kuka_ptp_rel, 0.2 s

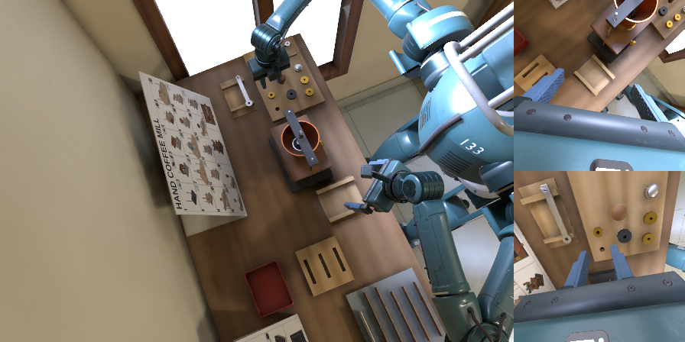R joints 102 80 -109 109 -90 83 -62, 394 -403 121, 0 1 -100, -100 -1 0, 36. L joints 100 37 -83 139 -98 73 -129, 317 17 238, 28 -41 -87, -82 -58 0, 110. Torso joints 380. Base. Camera 576 215 1241, -3 -31 -95, -93 37 -9

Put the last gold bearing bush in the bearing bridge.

R: PTP_REL {A1 -3.73, A2 -0.71, A3 -1.44, A4 -1.43, A5 -1.89, A6 -4.74, A7 -0.47}
